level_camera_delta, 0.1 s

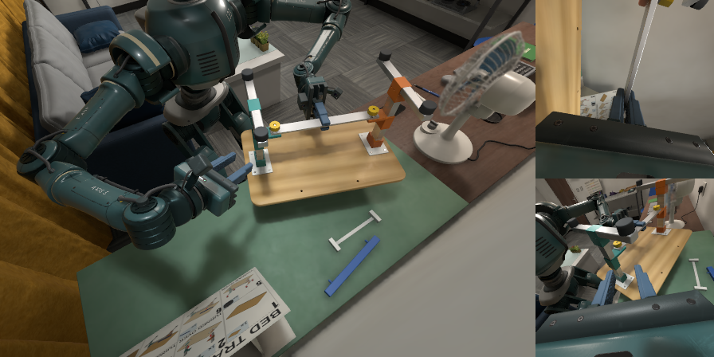R -77 399 302, 53 36 77, 81 7 -58, 34. L 128 445 458, 17 1 -99, 0 -100 -1, 6. Base. Camera 697, -3 83 55, 100 4 0

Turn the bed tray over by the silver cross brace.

R526499513513502513500 L505476524499516499494 B500500500
